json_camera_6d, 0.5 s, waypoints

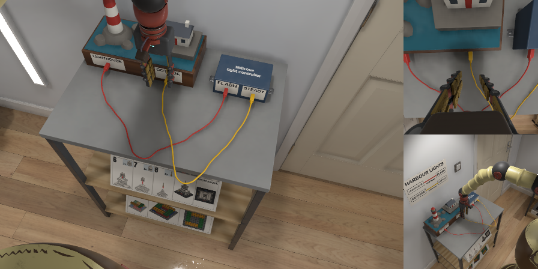R -122 -161 907, -3 52 86, 97 22 -10, 46. Base. Camera 789, 3 -52 -85
{"arm": {"position": [-0.122, -0.161, 0.907], "rotation": [0.234, -0.829, 0.508, 0.972, 0.216, -0.095], "gripper": 0.046}, "base": [0.000, 0.000, 0.000]}

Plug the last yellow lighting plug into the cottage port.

{"arm": {"position": [-0.133, -0.145, 0.825], "rotation": [0.234, -0.825, 0.515, 0.972, 0.216, -0.095], "gripper": 0.070}, "base": [0.000, 0.000, 0.000]}
